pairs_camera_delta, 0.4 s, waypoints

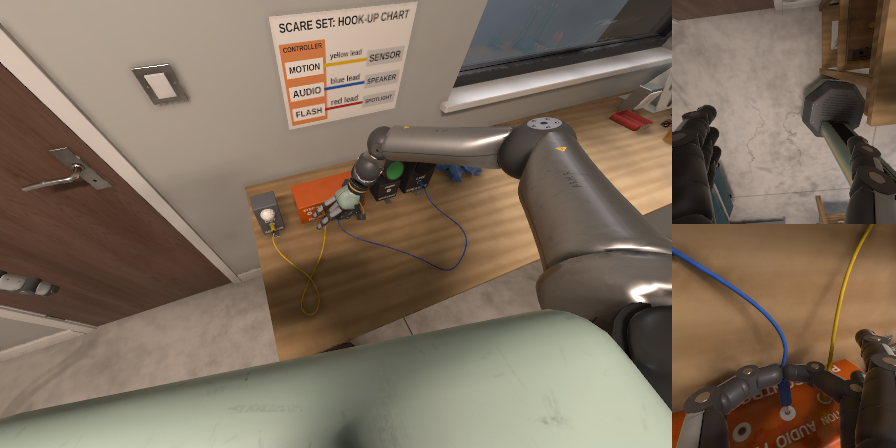R 7 -19 772, -36 59 72, -86 8 -50, 0, tips 0 -10 129, 23 77 146, 0 6 131, -23 77 145. L -504 105 321, 0 57 82, 99 -14 10, 126, tips 0 76 145, 23 -74 147, 0 -74 147, -23 -74 147. Base. Head -10 55. Camera 661, 0 -57 -82

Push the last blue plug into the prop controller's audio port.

R: position x=-1 y=-10 z=-6 rotation rx=+0.1 ry=+0.0 rz=+0.0 thumb thumb_x=+0 thumb_y=+14 thumb_z=-9 index index_x=+0 index_y=+0 index_z=+0 middle middle_x=+0 middle_y=-22 middle_z=-16 ring ring_x=+0 ring_y=+0 ring_z=+0 | L: position x=+0 y=+0 z=+0 | base forward=+0 left=+0 turn_left=+0.0
